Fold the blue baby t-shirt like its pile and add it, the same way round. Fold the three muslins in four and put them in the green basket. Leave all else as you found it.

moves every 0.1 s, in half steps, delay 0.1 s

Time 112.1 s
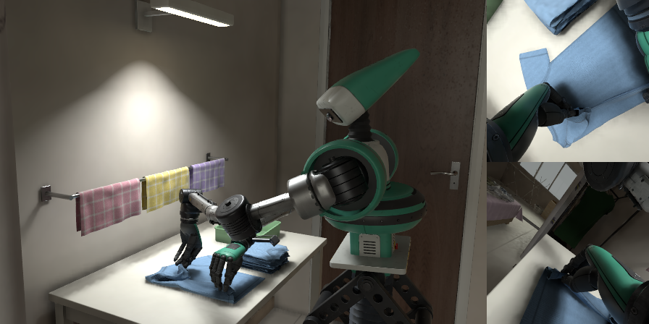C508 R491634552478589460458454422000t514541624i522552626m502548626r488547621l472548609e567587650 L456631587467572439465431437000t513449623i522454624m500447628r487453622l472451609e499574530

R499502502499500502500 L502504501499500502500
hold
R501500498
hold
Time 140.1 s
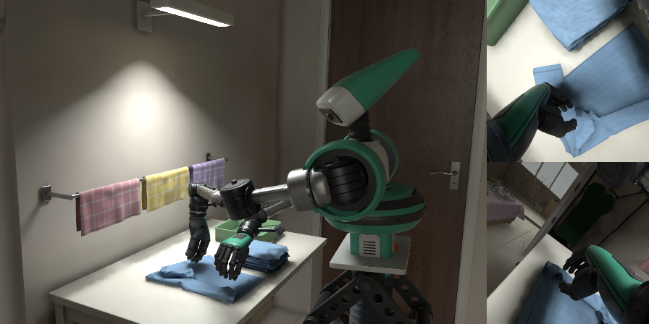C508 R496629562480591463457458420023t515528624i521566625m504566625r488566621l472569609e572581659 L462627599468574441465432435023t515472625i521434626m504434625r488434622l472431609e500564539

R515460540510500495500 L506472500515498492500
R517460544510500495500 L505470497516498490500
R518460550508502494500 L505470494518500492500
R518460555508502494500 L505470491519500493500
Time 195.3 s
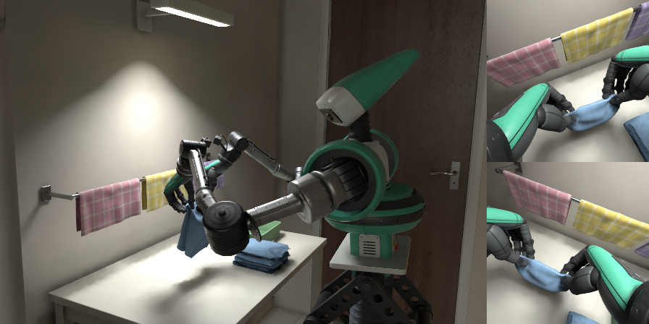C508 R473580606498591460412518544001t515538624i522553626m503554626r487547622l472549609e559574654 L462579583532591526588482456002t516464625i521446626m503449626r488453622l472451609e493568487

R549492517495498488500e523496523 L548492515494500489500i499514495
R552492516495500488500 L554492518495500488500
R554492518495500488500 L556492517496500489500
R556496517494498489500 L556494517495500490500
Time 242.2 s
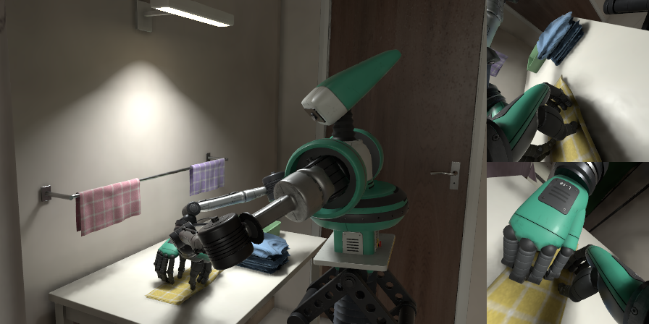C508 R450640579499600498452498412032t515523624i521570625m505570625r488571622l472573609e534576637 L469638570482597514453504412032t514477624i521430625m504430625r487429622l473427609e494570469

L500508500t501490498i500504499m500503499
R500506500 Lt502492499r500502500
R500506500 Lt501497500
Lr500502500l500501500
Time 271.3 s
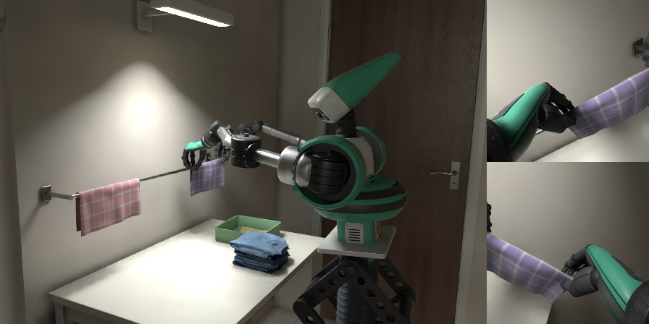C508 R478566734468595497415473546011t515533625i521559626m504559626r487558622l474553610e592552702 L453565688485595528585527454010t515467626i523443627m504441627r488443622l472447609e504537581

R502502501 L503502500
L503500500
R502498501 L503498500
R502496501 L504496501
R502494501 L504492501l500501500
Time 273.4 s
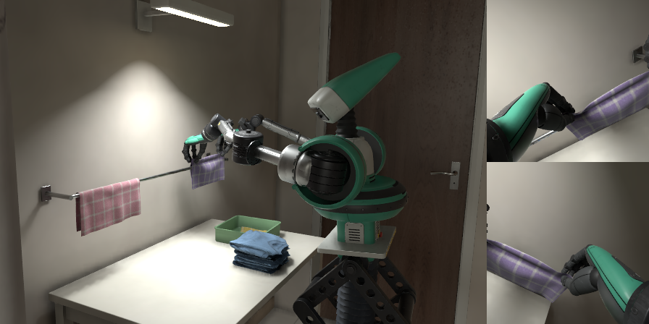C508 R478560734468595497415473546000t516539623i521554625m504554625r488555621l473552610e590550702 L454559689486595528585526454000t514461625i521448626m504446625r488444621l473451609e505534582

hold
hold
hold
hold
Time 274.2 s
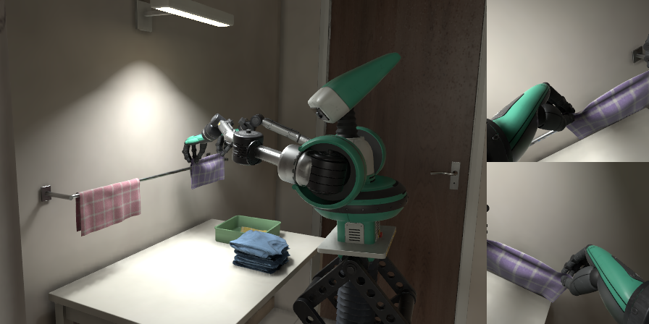C508 R478560734468595497415473546000t516539623i521554625m504554625r488555621l473552610e590550702 L454559688486595528585526454000t514461625i521448626m504446625r488444621l473451609e505534582

hold
hold
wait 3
R501490498t500505499i499498499 L500490500t503480492i499513495m501504498
R501482498t501511497i499495498m500498499r500499500 L501480498t505468485i498519492m501507497r500502499l500501499
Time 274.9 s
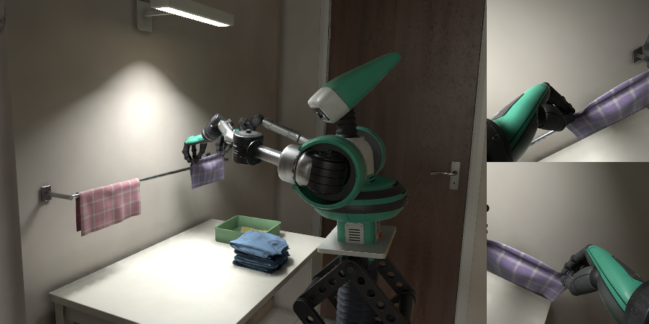C508 R478560734468595497415473546000t516539623i521554625m504554625r488555621l473552610e590550702 L454559688486595528585526454000t514461625i521448626m504446625r488444621l473451609e505534582

R503476500t501514495i499493497m500496499 L504474498t506461478i497524488m501509495r500503499
R504474498t501514495i500492497 L504474498
R505474497i500491497r500499499l500499499 L504474498m500510495
R507474495t501514494m500496498 L504474495r500501500
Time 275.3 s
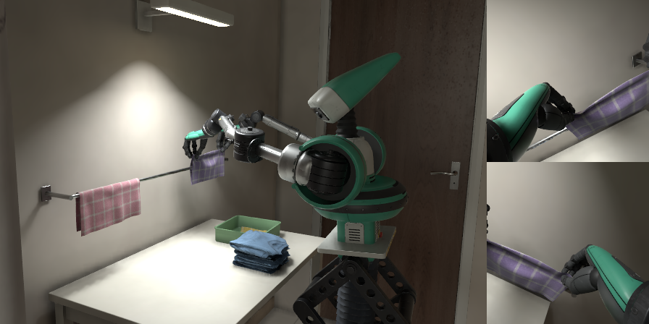C508 R478555734468595497415473546000t516541623i521555625m504554625r488554621l473552610e589549702 L454554688486595528585526454000t514459624i522448626m504447624r488447620l473452608e506532583

R508474497t501514494r500499500 L507474495
R510474495 L508474494t506462479r500501500e497480492
R511476494i499490496l499501500 L511476494i497525488r500501500e498478490
R514476493r500499500 L514476491r500501500e495476485
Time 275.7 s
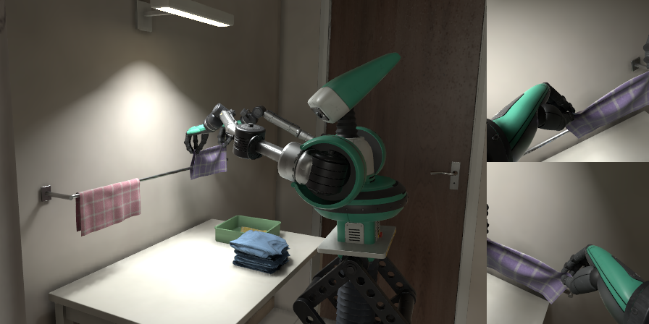C508 R480550733468595497415473546000t516541623i522555625m504554625r488553621l473551609e590547702 L456548687486595528585527454000t514458624i522448626m502447624r488448620l473452608e506528581

R519478487e519494503 L520480486r500501500
R527484478501500498500 L525482477r500501500
R535478469t502516494m501495498r500499500 L532476469499500502500t507462478r500502500
R541482462501500498500t502520491i498488495 L539482462
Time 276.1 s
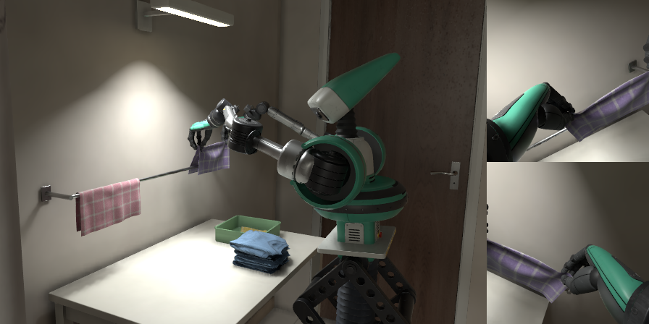C508 R484546730468595497415473546000t516541623i522555625m504554625r488552621l472552609e593546703 L460545684485595528585527454000t514458624i521448626m502447624r488449620l473452608e503524577

R541484456501500498500t503523489i498486494m501493497r500498499 L540484458
R535490454501500498500t503526487i498483493m500492496r501497499 L535488454497500500500r501502500
R525496453501500498500t504530484i499481492m500491496 L524494452
R514502451t505533481i499479490m500490495l501499500 L514500451
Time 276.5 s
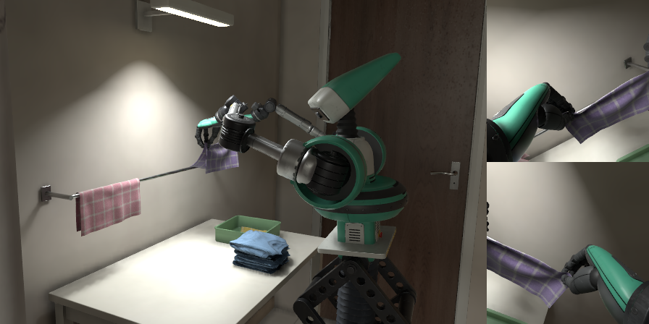C508 R492543719469595499415473546000t514542623i518556625m504552624r488549620l472552609e602545704 L468542674484595527585527454000t514458624i521448626m502447624r488452620l473452608e496521565

R503508442501500498500i501478490r500499500 L503508442497500500500r500501499
R498514432 L497514431
R492520418501500498500 L492520418
R487526409501500498500t504532482r500499499 L487524409497498500500
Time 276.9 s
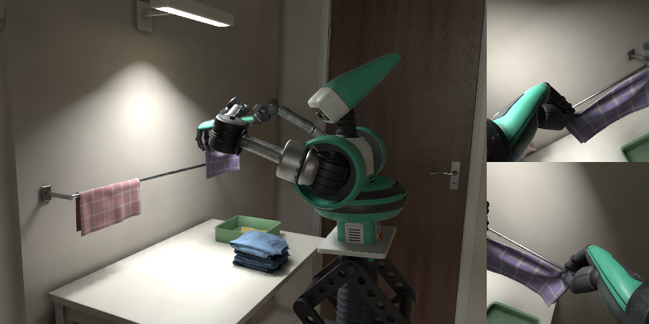C508 R493545708469595500415472546000t516544622i521556626m503551624r488548620l473551609e603545704 L468544662483595526584527454000t514458624i521448626m502447624r488453619l473452608e491522556

R482530402501500498500i498478490e474502499 L481530401
R479534399m502491496 L476534397497500500500
R474536395501500498500 L473538394
R472540396501500498500 L470540394497500500500
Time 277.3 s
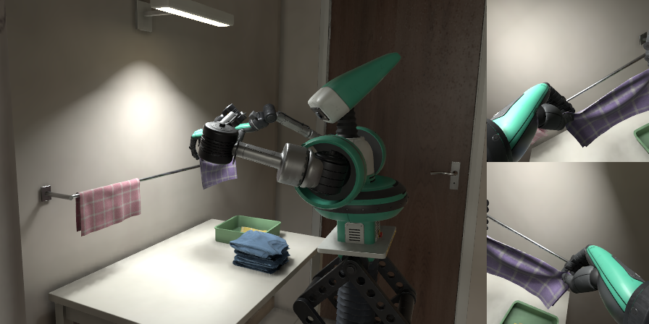C508 R488552687470595501415473546000t516544623i521556626m504552624r488547619l473551609e599546703 L464551642482595525584528454000t514458624i521448626m502447624r488453619l473452608e485526537

R470538397 L468542397
R468540400503500500500 L466542399497500500500e512526401
R467540407e428512479 L467540404497500500500e518522407
R467538413t503529484i499479491r500501501 L467538410e523522419
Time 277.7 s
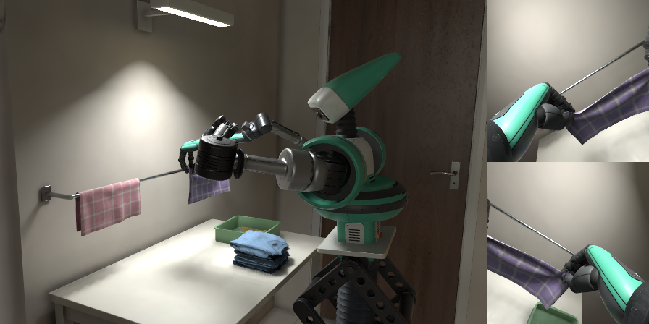C508 R481561666470595503415472545000t516544623i521556626m505552625r488547619l473551609e585550701 L457559621482595524584528454000t514458624i521448626m502447624r488453619l473452608e485532515

R469536417t504530483i498478490 L467538416497500500500e527524420
R468540419t504531481i499477489 L466540417e532522424
R466544420503502500500m500490495r500499500 L465544416499498502500
R466546420 L465544419
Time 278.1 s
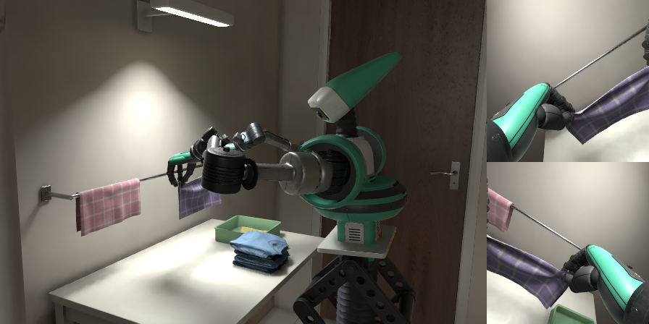C508 R473570647470595503416472546000t518545622i523556626m505551625r488548620l473551609e566554693 L449569601481595524584528454000t514458624i521448626m502447624r488453619l473452608e493539494

R468544421502500501500 L466546420499500502500
R469544426502500501500t503531482r500499500 L468544424
R471544430 L471544430499500502500
R473542437502500501500 L474542435
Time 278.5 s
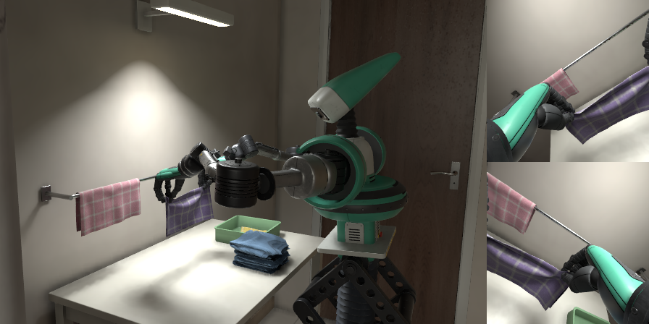C508 R466579631470595505416471545000t518545622i523556626m504550624r488546620l473551609e554559683 L442578585480595523584529454000t514458624i521448626m502447624r488453619l473452608e501543482

R476540445r500499500e463512460 L478540441499500502500
R480538450e469510462 L478536446
R482534457e475510465 L481536454
R485532463r500499499 L482532460
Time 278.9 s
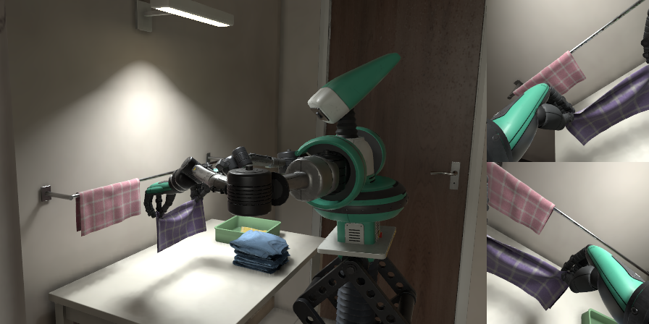C508 R462587620469595505416470545000t518545622i523556626m504550624r488545620l473551609e547561675 L437586574479595523584529454000t514458624i521448626m502447624r488453619l473452608e507545476

R486532467 L486532464
R488530471501500498500 L488528468499500502500
R487528475 L488526471
R490526478 L488526474
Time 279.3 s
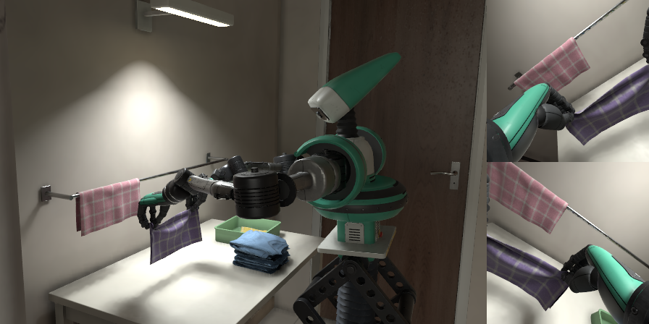C508 R459593613470595506416471545000t518545622i523556626m504550624r488545619l473551609e544563670 L435592568479595523584530454000t514458624i521448626m502447624r488453619l473452608e509545474

R490524481 L491524476
R493522483 L494522479
R493520486 L495518482
R494518489 L495518485
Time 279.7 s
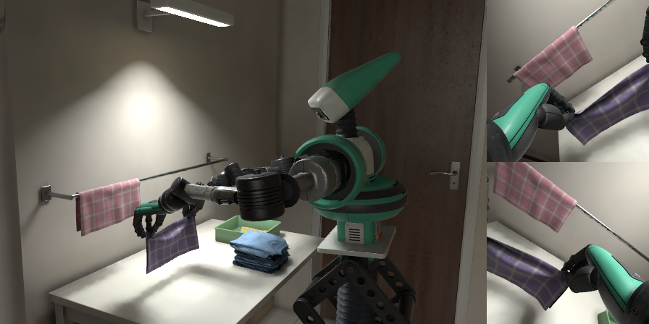C508 R457598609470595506416471545000t518545622i523556626m504550624r488545619l473551609e542565665 L433597564479595523584530454000t514458624i521448626m502447624r488453619l473452608e511546472

R495518490 L495516488
R497516495500502500500 L495514490
R498510499 L497508495499498502500
R500502500
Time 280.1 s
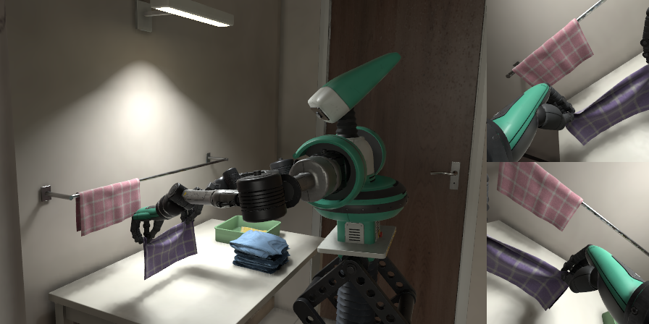C508 R456601606470595506416470546000t518545622i523556626m504550624r488545619l473551609e541567662 L432600561478595522584530454000t514458624i521448626m502447624r488453619l473452608e512546472

hold
hold
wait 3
R500506503 L501506498
R502512501e500498503 L501512498
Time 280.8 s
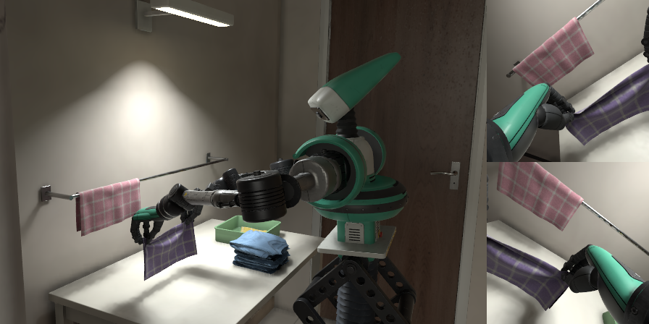C508 R456601606470595506416470546000t518545622i523556626m504550624r488545619l473551609e541568662 L432600561478595522584530455000t514458624i521448626m502447624r488453619l473452608e512547472

R503518500502500501500 L503518497
R503520500 L503520497
R507522498 L507522495
R510524498 L508522494
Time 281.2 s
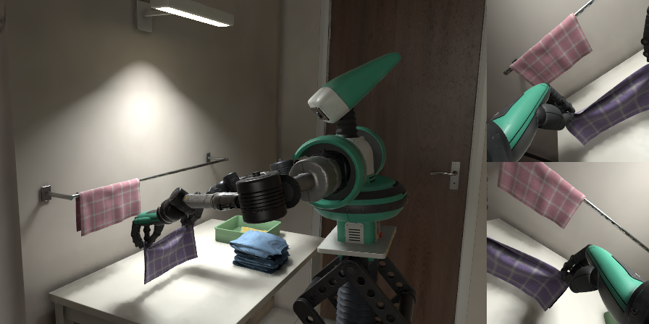C508 R457605606469595506416470545000t518545622i523556626m504550624r488545619l473551609e542569662 L432604561478595522584530455000t514458624i521448626m502447624r488453619l473452608e512547472

R511526496502500501500 L509524492502500501500
R514526496 L511526491
R518526495502500501500 L515526489502500504500
R524526491502500504500 L523524486
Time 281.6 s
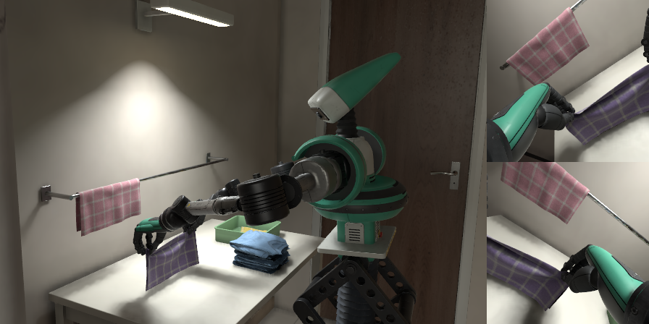C508 R459610605468595507416469545000t518545622i523556626m504550624r488545619l473551609e543571662 L434609560478595523584531455000t514458624i521448626m502447624r488453619l473452608e513548471

R534524485502500504500 L533524481502500504500
R543524482502500504500e506514500 L539524476502500504500
R548526478503500505500e505514497 L545526473502500504500
R548528478503500505500e505518494 L546526474502500507500
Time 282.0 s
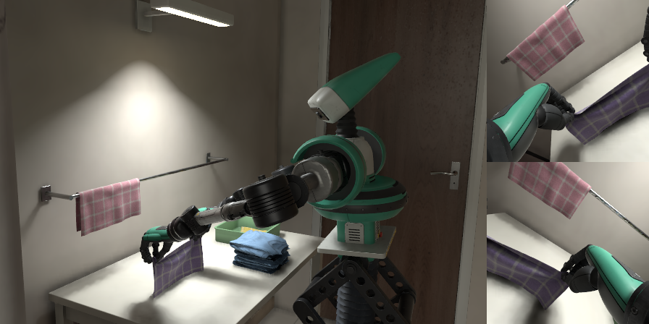C508 R465615602466594508417466545000t518545622i523556626m504550624r488545619l473551609e544574662 L440614557475594524583534455000t514458624i521448626m502447624r488453619l473452608e517548468

R545532479505500504500i496477489e505520491 L544530474502500507500
R541536480503500503500e506522490 L541536475502500504500
R540540479502500504500e508522488 L538540478502500504500
R539540483503502505500 L537540479503500505500
